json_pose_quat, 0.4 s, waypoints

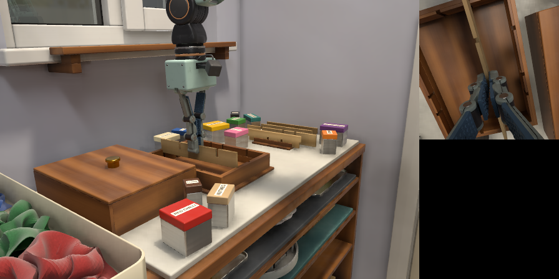R 605 133 866, -2 0 -100, 0 100 0, 4. Camera 112 670 1080, 62 -74 -27, -77 -64 -3
{"arm": {"position": [0.605, 0.133, 0.866], "rotation": [0.008, -0.001, -1.000, 0.002], "gripper": 0.004}}

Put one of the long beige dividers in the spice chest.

{"arm": {"position": [0.605, 0.132, 0.864], "rotation": [0.002, -0.001, -1.000, 0.000], "gripper": 0.000}}
